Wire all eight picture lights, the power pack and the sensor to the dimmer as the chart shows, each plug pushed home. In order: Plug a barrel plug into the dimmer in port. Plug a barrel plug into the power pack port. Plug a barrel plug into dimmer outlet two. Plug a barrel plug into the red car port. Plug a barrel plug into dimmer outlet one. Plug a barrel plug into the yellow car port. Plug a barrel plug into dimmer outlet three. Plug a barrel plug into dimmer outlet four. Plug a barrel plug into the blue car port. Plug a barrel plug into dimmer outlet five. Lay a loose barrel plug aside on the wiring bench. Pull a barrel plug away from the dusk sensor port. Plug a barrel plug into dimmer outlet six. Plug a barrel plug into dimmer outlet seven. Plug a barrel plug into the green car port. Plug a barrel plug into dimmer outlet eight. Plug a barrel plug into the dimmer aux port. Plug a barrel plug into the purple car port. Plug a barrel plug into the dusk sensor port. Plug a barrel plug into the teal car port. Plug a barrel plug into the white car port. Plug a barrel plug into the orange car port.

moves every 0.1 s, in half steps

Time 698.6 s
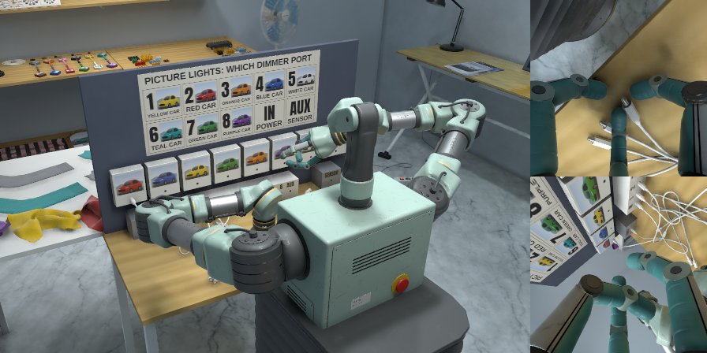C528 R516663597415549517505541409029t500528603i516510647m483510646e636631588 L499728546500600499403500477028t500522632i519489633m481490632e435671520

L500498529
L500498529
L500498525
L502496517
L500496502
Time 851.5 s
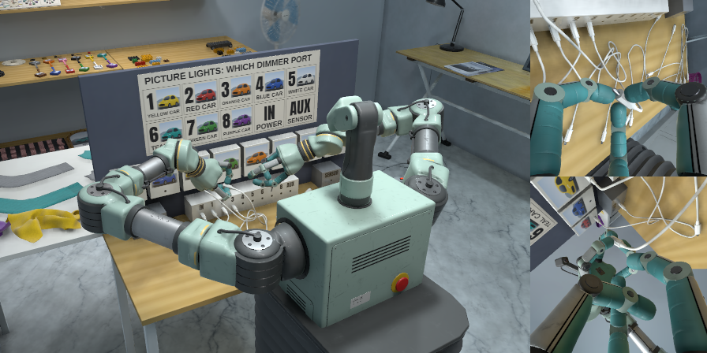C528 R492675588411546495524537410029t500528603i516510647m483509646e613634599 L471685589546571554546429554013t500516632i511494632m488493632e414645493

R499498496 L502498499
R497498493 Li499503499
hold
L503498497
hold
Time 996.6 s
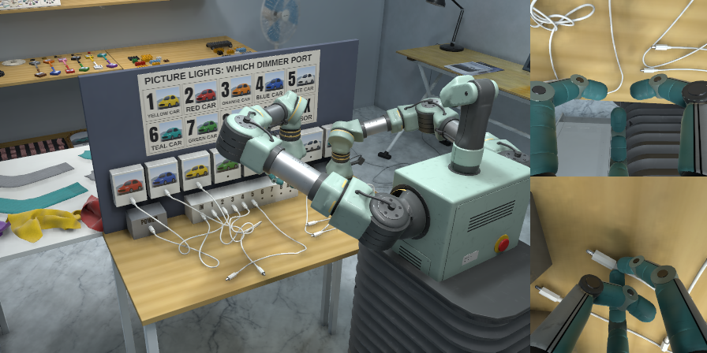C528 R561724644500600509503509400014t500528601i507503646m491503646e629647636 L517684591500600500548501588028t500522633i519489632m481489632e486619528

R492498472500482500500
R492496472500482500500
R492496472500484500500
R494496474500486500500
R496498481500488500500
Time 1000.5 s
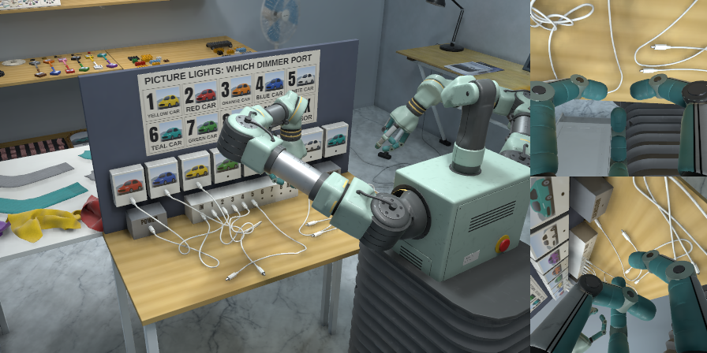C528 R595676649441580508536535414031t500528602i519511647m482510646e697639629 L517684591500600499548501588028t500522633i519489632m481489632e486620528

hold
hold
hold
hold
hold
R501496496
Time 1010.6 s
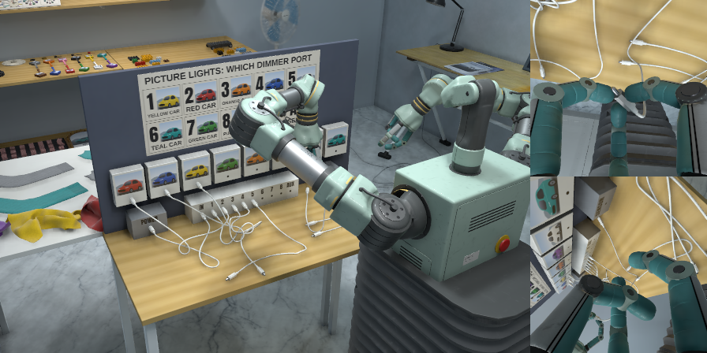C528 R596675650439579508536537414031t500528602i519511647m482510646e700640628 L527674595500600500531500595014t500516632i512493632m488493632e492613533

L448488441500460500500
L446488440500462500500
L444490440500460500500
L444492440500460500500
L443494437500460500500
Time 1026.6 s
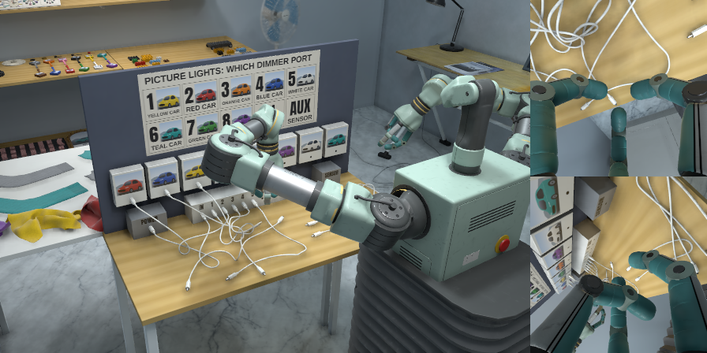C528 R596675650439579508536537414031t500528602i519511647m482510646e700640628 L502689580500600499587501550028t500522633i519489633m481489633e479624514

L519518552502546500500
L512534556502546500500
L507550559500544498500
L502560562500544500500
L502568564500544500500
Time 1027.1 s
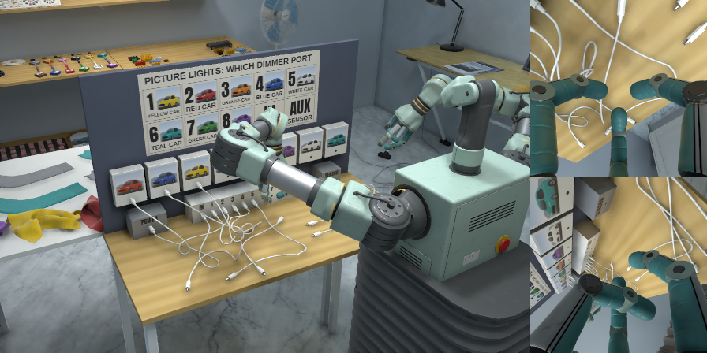C528 R596675650439579508536537414031t500528602i519511647m482510646e700640628 L504698593500600499599500516028t500522633i519489633m481489633e483628527

L504572564502546500500
L508574561502546500500
L515570559502546500500
L526568557502544500500
L534568555500544500500
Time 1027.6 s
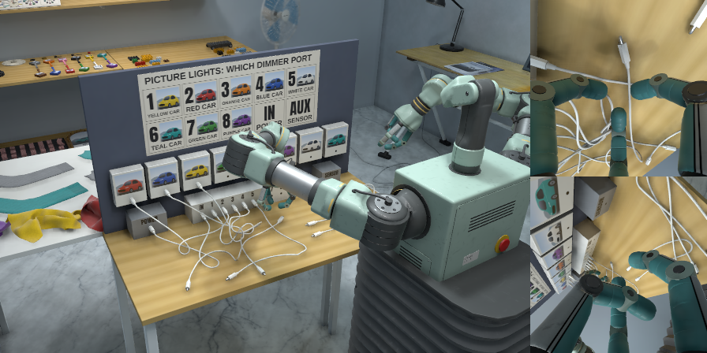C528 R596675650439579508536537414031t500528602i519511647m482510646e700640628 L507714608499600499598500480028t500522633i519489633m481489633e489638542

L538562550500538500500
L534550541502532500500
L521528523
L508510508502508499500
hold
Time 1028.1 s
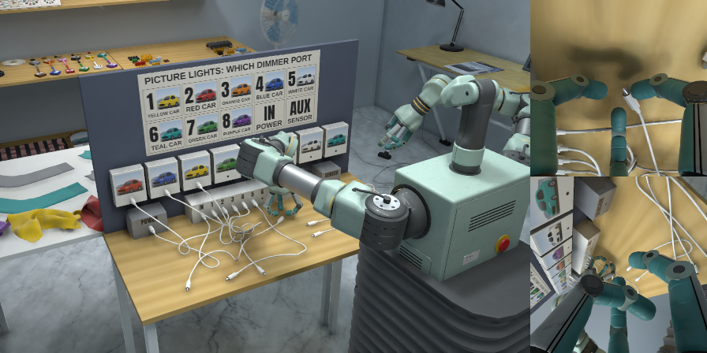C528 R596676650439579508536536414031t500528602i519511647m482510646e700640628 L513724616499600499592500460028t500522633i519489633m481489633e495644551

hold
hold
hold
hold
hold
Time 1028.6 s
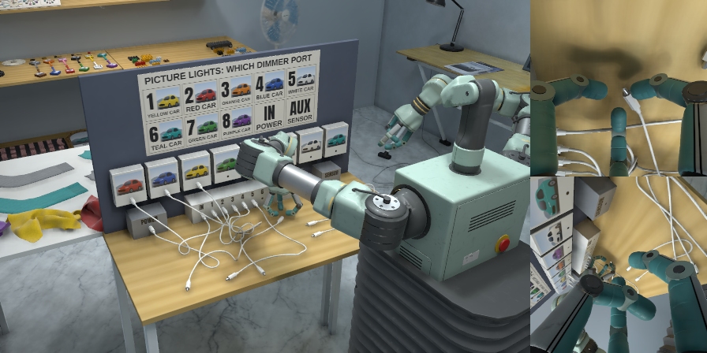C528 R596676650439579508536537414031t500528602i519511647m482510646e700640628 L513724616500600500592500460028t500522633i519489633m481489633e494644551

L497498495
hold
hold
hold
hold
hold
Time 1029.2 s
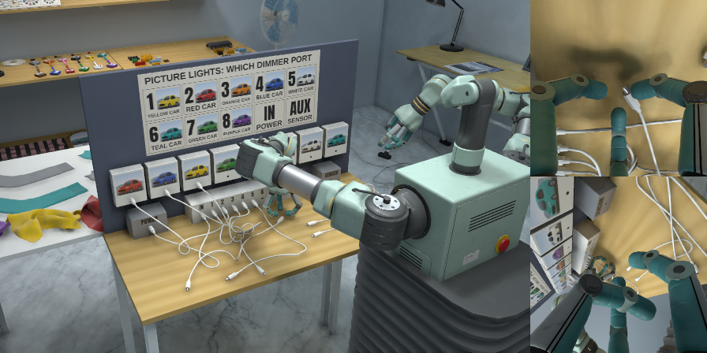C528 R596676650439579508536537414031t500528602i519511647m482510646e700640628 L512724616500600500592500460028t500522633i519489633m481489633e494644551

L504506501
L508516502
L506518499
L501512496
L495506487
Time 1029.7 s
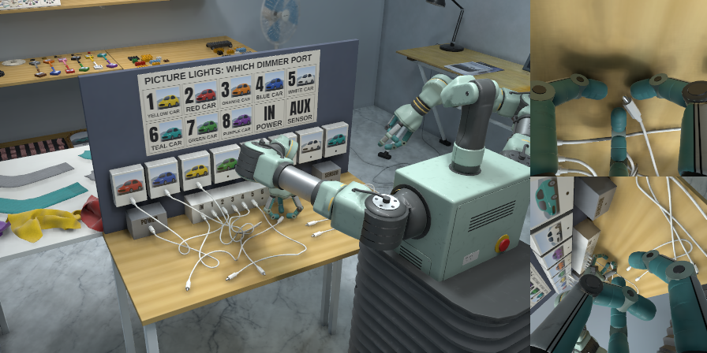C528 R596676650439579508536536414031t500528602i519511647m482510646e700640628 L513727617500600500592500460028t500522633i519489633m481489633e495646552

L492502480
L489500475
L489498477
L490498479
L494498482
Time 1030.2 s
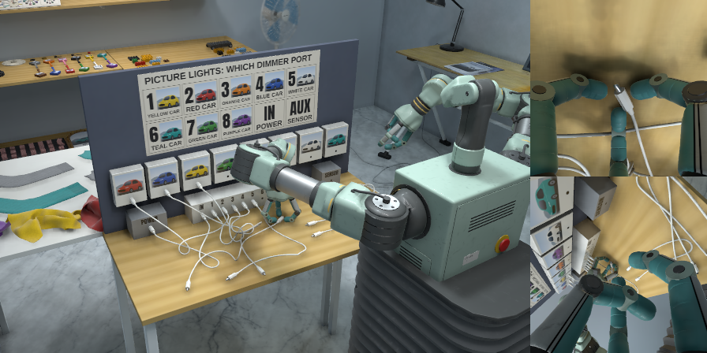C528 R596675650439579508536537414031t500528602i519511647m482510646e700640628 L511728612500600500592500460028t500522633i519489633m481489633e492646548

hold
L501496496
L504496501
hold
hold
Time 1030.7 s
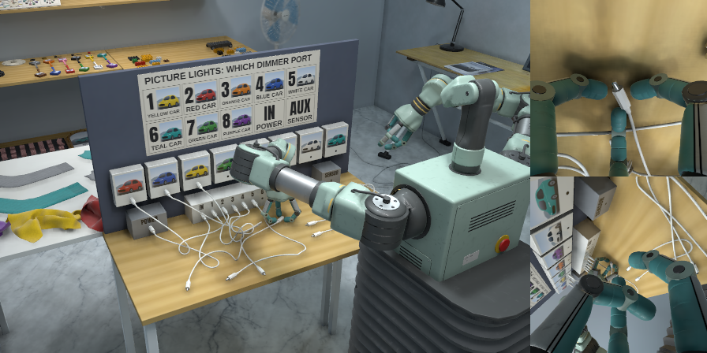C528 R596676650439579508536536414031t500528602i519511647m482510646e700640628 L511728612500600500592500460028t500522633i519489633m481489633e492646548

hold
hold
L499500498500510500500
L499500498500518500500
L499500498500516500500
L499500498
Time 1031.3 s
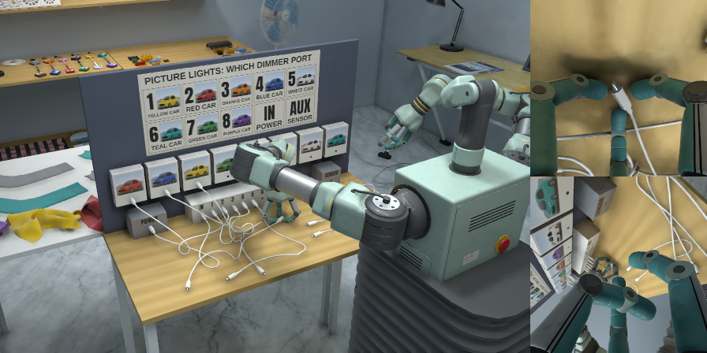C528 R596676650439579508536537414031t500528602i519511647m482510646e700640628 L511728612500600499588500453028t500522633i519489633m481489633e492646548

L499500498
hold
hold
hold
hold
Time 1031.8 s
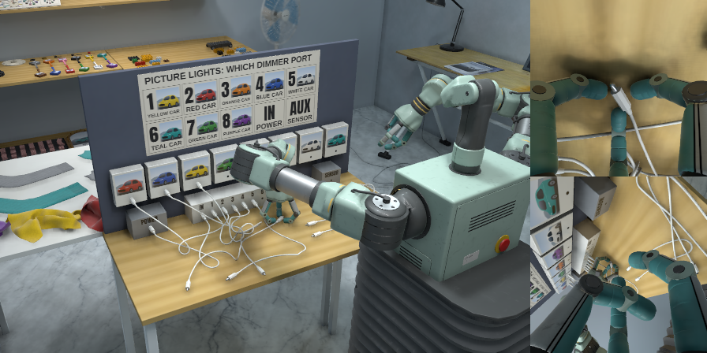C528 R596676650439579508536537414031t500528602i519511647m482510646e700640628 L511728612500600499588500453028t500522633i519489633m481489633e492646548

hold
L500500498
hold
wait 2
Lt500494500i496502500m504502500
hold
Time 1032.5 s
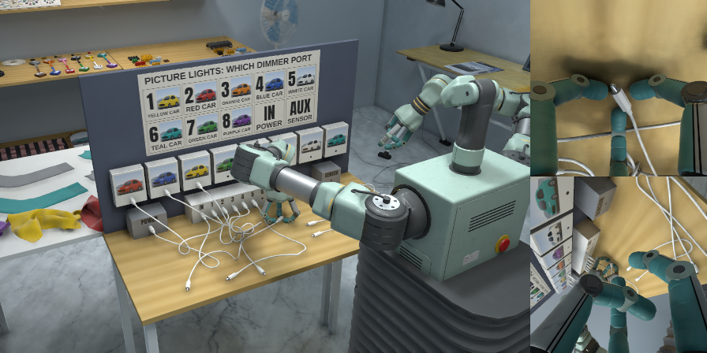C528 R596675650439579508536537414031t500528602i519511647m482510646e700640628 L511729612500600499588500453025t500520633i518490633m482490633e492646548

L499498496i496502500m504502500
Lt500496500i496502500m504503500
Lt500499500i496502500m500501500
Lt500502500i496503500
Lt500499499i498502499m503502499
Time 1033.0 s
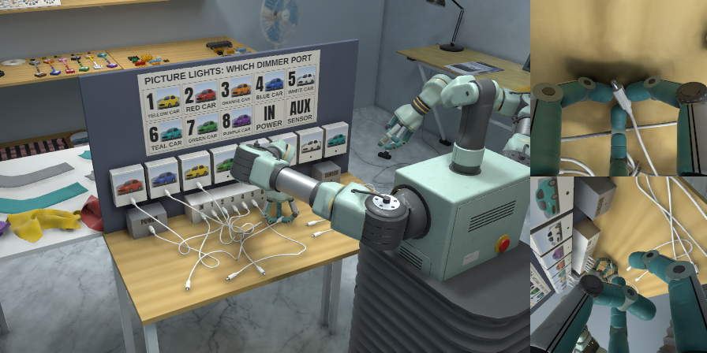C528 R596676650439579508536537414031t500528602i519511647m482510646e700640628 L511729612500600499588500453018t500518633i512493633m484491633e492646548

Lt500496498i496503497m506504497
L500496498m506503497
L501488496
L501480496
L501474496
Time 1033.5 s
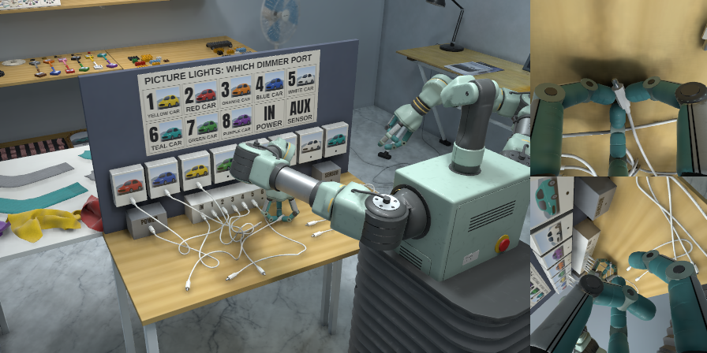C528 R596676650439579508536536414031t500528602i519511647m482510646e700640628 L511727612500600499588500453014t500516633i511494631m487491632e492645548

L500474498
L499474498
L499480498
hold
L500494498
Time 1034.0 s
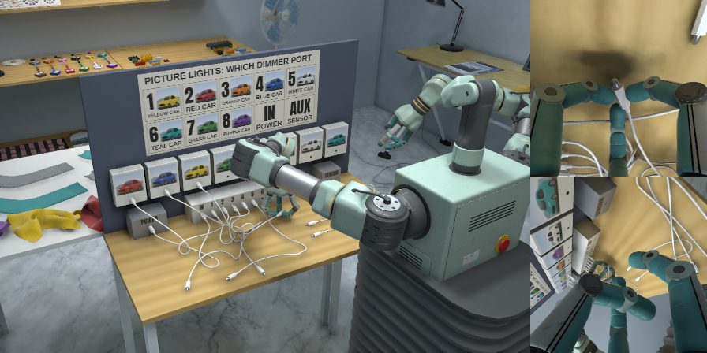C528 R596675650439579508536537414031t500528602i519511647m482510646e700640628 L511723612500600499588500453014t500516633i511494631m487491632e491643547

hold
hold
hold
L499506498
L499518498
L499524498
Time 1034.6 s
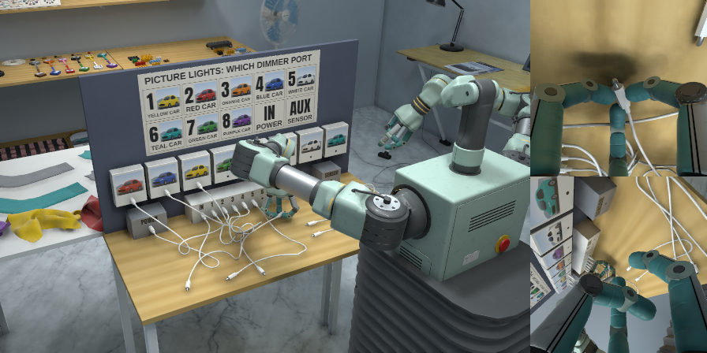C528 R596675650439579508536537414031t500528602i519511647m482510646e700640628 L511725612500600499588500453014t500516633i511494631m487491632e492643547

L501524496
L501518496
L501510496
L499504498
hold
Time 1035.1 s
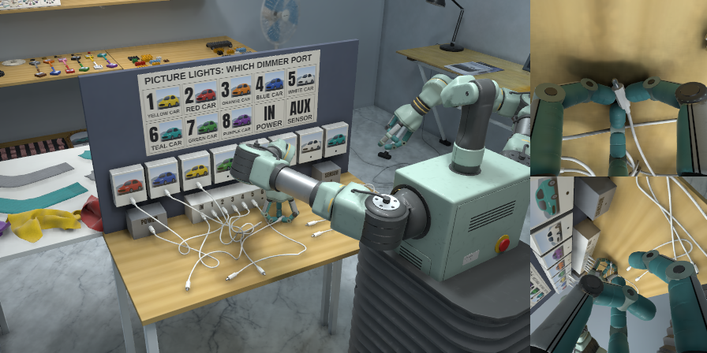C528 R596676650439579508536537414031t500528602i519511647m482510646e700640628 L511728612500600499588500453014t500516633i511494631m487491632e492646548

hold
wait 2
Lt500496498
Lt500498499i501500500m501502499
Lt500503500i505497501m497500500
Lt500505500i508496502m494498501
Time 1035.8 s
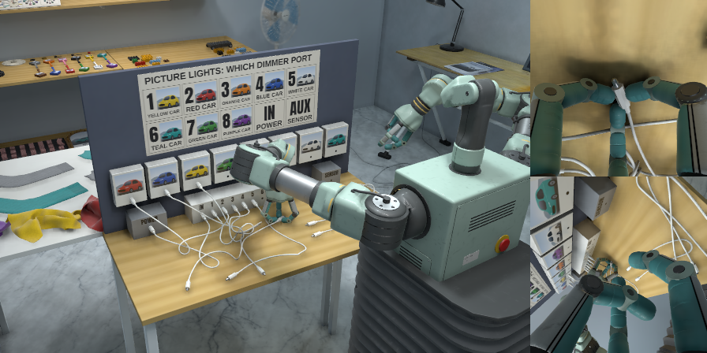C528 R596676650439579508536537414031t500528602i519511647m482510646e700640628 L511728612500600499588500453015t500517633i512493631m487491632e492646548

Lt500506500i508496502m494498501
Li505497501m495498501
Lt500502500
hold
hold
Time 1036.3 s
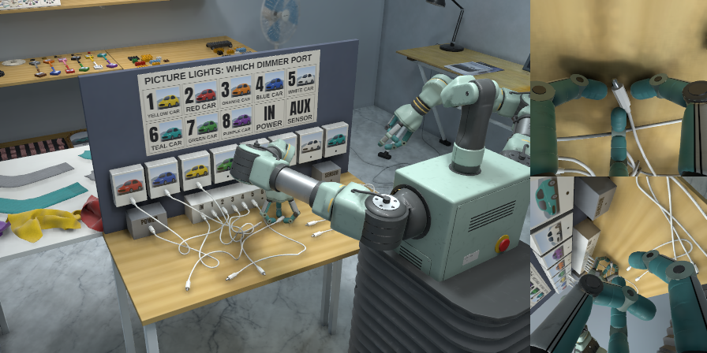C528 R596676650439579508536537414031t500528602i519511647m482510646e700640628 L511728612500600499588500453029t500523633i519489633m481489633e492646548

Lt500499500
hold
hold
hold
L502496499500510500500
L504494501500520500500
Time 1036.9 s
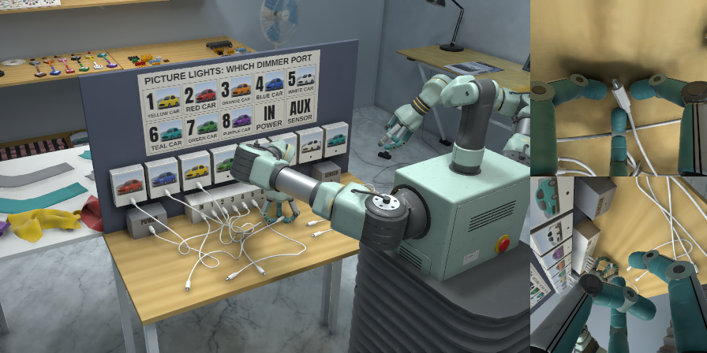C528 R596676650439579508536537414031t500528602i519511647m482510646e700640628 L511728612500600499586500450028t500522633i519489633m481489633e492646548

L506494501500526500500
L505498503500526500500
L504500501
L502502499500508500500
hold
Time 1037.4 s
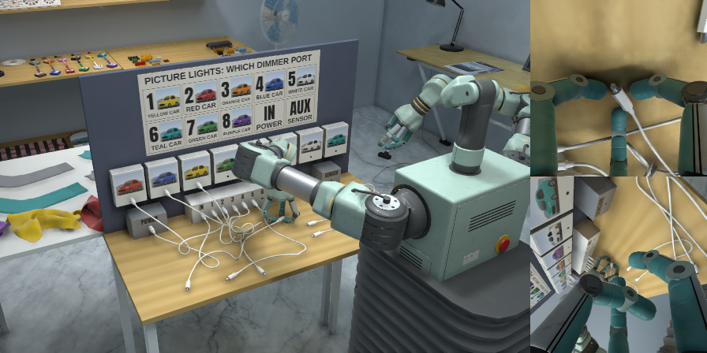C528 R596676650439579508536537414031t500528602i519511647m482510646e700640628 L512728613500600499579500438028t500522633i519489633m480489633e493646549

hold
Lm501500500
hold
Li500501500
hold
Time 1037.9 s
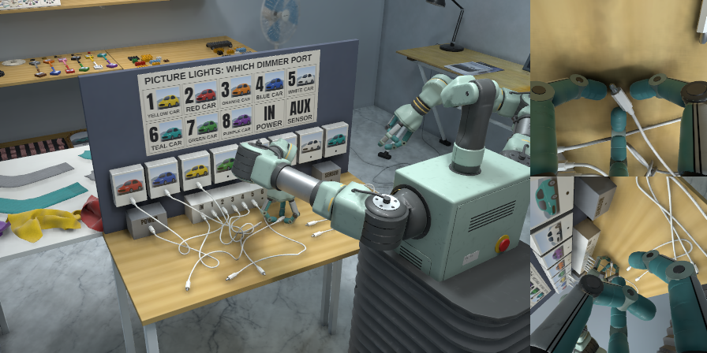C528 R596676650439579508536537414031t500528602i519511647m482510646e700640628 L512729613500600499579500438028t500522633i519489633m481489633e493646549

hold
hold
hold
Lm499500500
hold
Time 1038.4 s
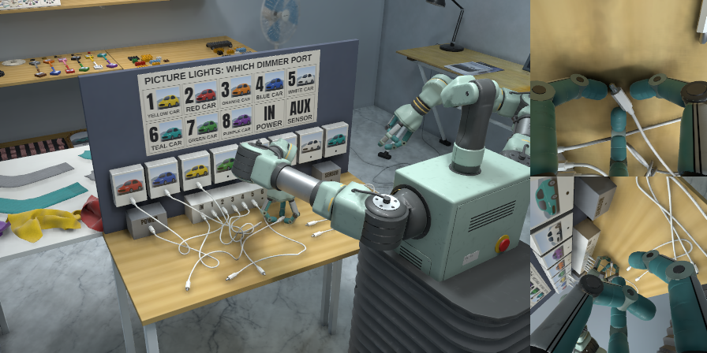C528 R596676650439579508536537414031t500528602i519511647m482510646e700640628 L512729613500600499579500438028t500522633i519489633m481489633e493646549

hold
L499498498t500495500i496503500m504503500
hold
Lt500495500i496502500m505502500
Lt500496500i495502500m505502500
Lt500501500i495502500m501500500
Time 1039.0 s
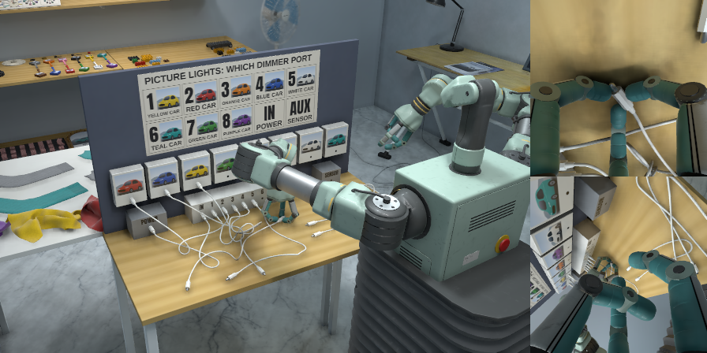C528 R596675650439579508536537414031t500528602i519511647m482510646e700640628 L512728613500600499579500438017t500516633i514492633m486491633e493646549

Lt500500499i498501499m502501499
Lt500498497i496502496m504503496
Lt500498498i499501498m502502498
Lt500497499m502502499
L500496498i499502500
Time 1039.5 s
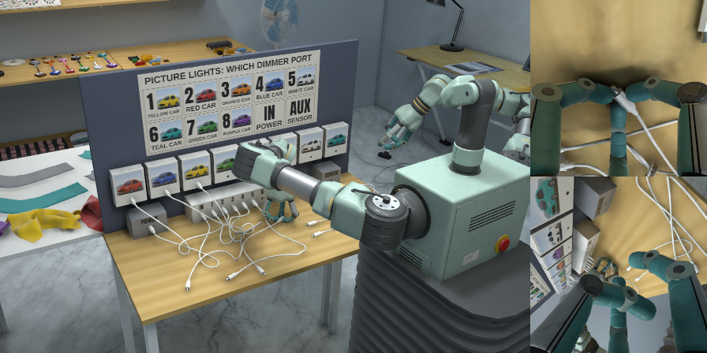C528 R596676650439579508536536414031t500528602i519511647m482510646e700640628 L512729613500600499579500438014t500517632i512492631m488493631e493646549

L500488498
L500482498
L500476498
L500476498
L500474498
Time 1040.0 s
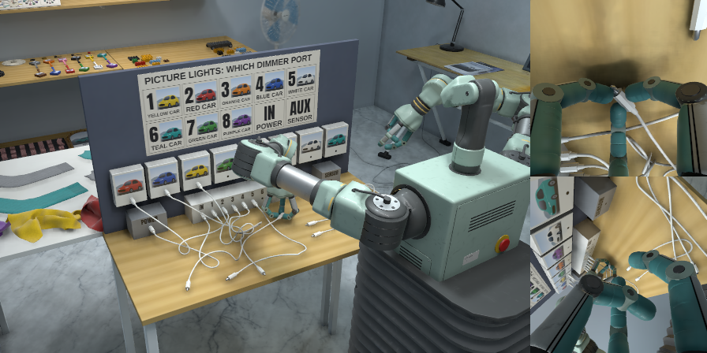C528 R596675650439579508536537414031t500528602i519511647m482510646e700640628 L512725613500600499579500438014t500516632i512492632m488493632e493644549

L499478496
L499484496
hold
hold
hold
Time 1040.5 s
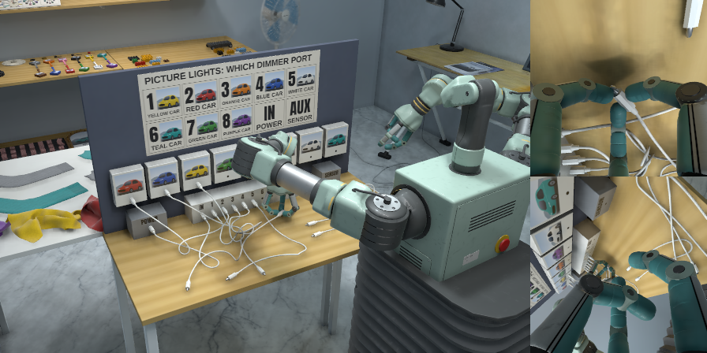C528 R596676650439579508536537414031t500528602i519511647m482510646e700640628 L512723613500600499579500438014t500516632i512492632m488493632e493642549

hold
R490498490500498502500 L500480498502498500500i500503499
R477498482499498506500 L501462496502494500500
R463498473498496508500 L503440495500488500500
R456496469498496510500 L504428491500482500500
R452498466500494510500 L506424491500474500500
